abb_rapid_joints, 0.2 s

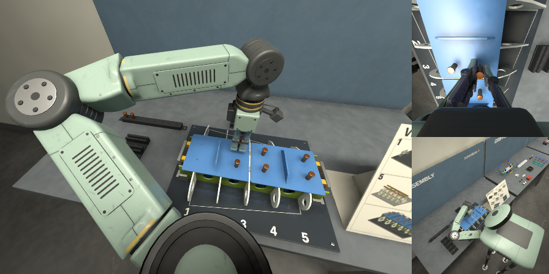R joints -53 111 67 129 60 93 21, 537 -103 105, 0 0 -100, 98 -20 0, 12. Torso joints 605. Base. Head 0 49. Camera 234 0 482, 66 0 -75, 0 -100 0
MoveAbsJ [-53.2,110.6,67.4,129.0,59.8,93.2,20.7], vmax, fine, tool0;
g_MoveTo 11.9;
Set_torso [604.8];
Set_base [0.0,0.0,0.0];
Set_head [-0.1,48.6];

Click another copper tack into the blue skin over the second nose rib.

MoveAbsJ [-53.2,110.3,68.1,129.6,60.4,92.7,20.5], vmax, fine, tool0;
g_MoveTo 0.4;
Set_base [0.0,-0.1,0.0];
